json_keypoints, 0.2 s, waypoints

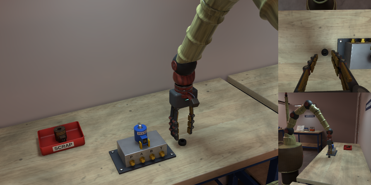R 565 -170 57, 1 1 -100, 33 94 1, 52. Camera -47 556 720, 68 -58 -46, -67 -74 -5
{"arm": {"points": [563.6, -170.3, 177.1, 552.7, -203.7, 56.8, 576.4, -135.5, 57.4]}}

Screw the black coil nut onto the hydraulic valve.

{"arm": {"points": [563.9, -169.0, 176.7, 553.1, -202.4, 56.4, 576.7, -134.2, 57.0]}}
